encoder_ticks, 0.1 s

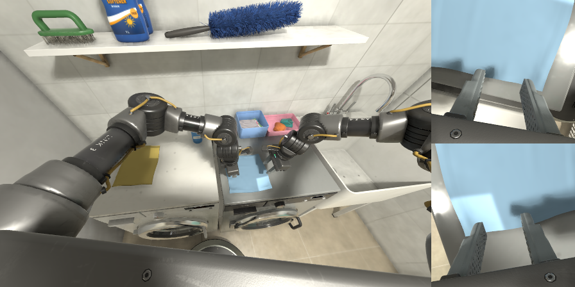R joints 91 35 -120 103 -48 -2 53, 508 -212 400, 5 23 -97, 97 20 10, 41. L joints 82 0 -105 92 -65 -17 101, 475 -47 400, 14 -18 -97, -97 -20 -10, 42. Torso joints 865. Base. Head 5 50. Camera 126 6 1007, 64 6 -77, 9 -100 0
3088,2446,680,3217,1504,2021,2649,41,2980,2048,857,3094,1308,1858,3193,42,865,0,0,2048,2106,2616

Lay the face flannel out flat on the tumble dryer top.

3081,2406,685,3132,1492,2075,2627,41,2975,2061,859,3034,1331,1899,3125,42,865,0,0,2048,2106,2616
